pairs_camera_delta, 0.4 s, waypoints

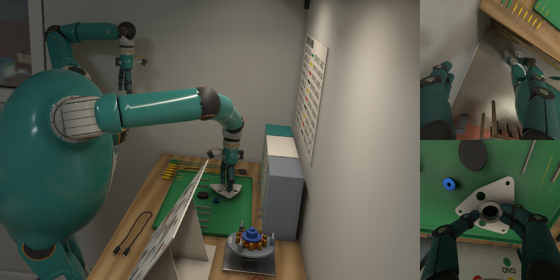R 64 161 1607, -7 94 34, -15 -35 93, 35, tips 0 -27 145, 12 26 147, -12 25 146. L -336 -196 1787, -7 95 31, 34 32 -89, 126, tips 0 75 145, 12 -74 147, -12 -74 147. Base. Camera 691, 7 -95 -31

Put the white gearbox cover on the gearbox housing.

R: position x=-15 y=-59 z=-109 rotation rx=-0.9 ry=+8.7 rz=+3.1 grip=-15 thumb thumb_x=+0 thumb_y=+12 thumb_z=-3 index index_x=+0 index_y=-10 index_z=-2 middle middle_x=+0 middle_y=-8 middle_z=-2 | L: position x=+0 y=+0 z=+0 | base forward=+0 left=+0 turn_left=+0.0
